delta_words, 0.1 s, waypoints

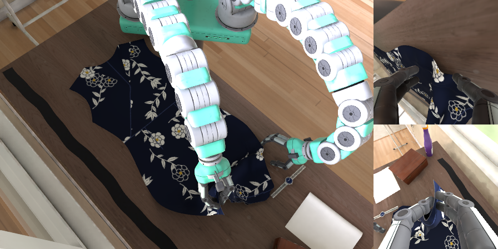R 99 865 172, 19 82 -54, -96 2 -29, 0, tips 0 -9 146, 12 5 146, -12 5 146. L 320 1065 387, -59 77 24, 39 53 -75, 66, tips 0 42 146, 12 -41 147, -12 -41 147. Camera 1878, 1 91 42, 100 -2 0

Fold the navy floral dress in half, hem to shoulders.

R right 1 down 1t500527485i500480490m500481490 L left 1 up 41 near 5 tipnear 8 cw 3 tipright 16 open 1t500500500i500500500m500501500
